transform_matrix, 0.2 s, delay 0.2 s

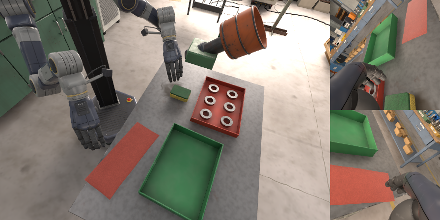R 590 -51 974, 0 0 -100, 100 0 0, 96, tips 15 -12 123, 21 106 124, 4 106 125, -13 107 122, -28 104 102. L 409 316 974, 19 17 -97, -93 35 -12, 81, tips 15 0 124, 21 -96 125, 4 -96 125, -12 -96 122, -28 -96 106. Camera 924 19 1511, -50 28 -82, 40 92 7
right matrix: 0.000 1.000 -0.002 0.590 1.000 0.000 -0.002 -0.051 -0.002 -0.002 -1.000 0.974; gripper: 0.096; thumb: 0.015 -0.012 0.123; index: 0.021 0.106 0.124; middle: 0.004 0.106 0.125; ring: -0.013 0.107 0.122; little: -0.028 0.104 0.102
left matrix: -0.317 -0.929 0.192 0.409 -0.922 0.350 0.167 0.316 -0.222 -0.124 -0.967 0.974; gripper: 0.081; thumb: 0.015 0.000 0.124; index: 0.021 -0.096 0.125; middle: 0.004 -0.096 0.125; ring: -0.012 -0.096 0.122; little: -0.028 -0.096 0.106

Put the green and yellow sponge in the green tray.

right matrix: 0.000 1.000 -0.001 0.590 1.000 0.000 -0.001 -0.051 -0.001 -0.001 -1.000 0.974
left matrix: -0.478 -0.812 0.335 0.419 -0.794 0.562 0.230 0.328 -0.375 -0.156 -0.914 0.956; gripper: 0.082; thumb: 0.015 0.002 0.124; index: 0.021 -0.095 0.125; middle: 0.004 -0.094 0.125; little: -0.028 -0.097 0.107
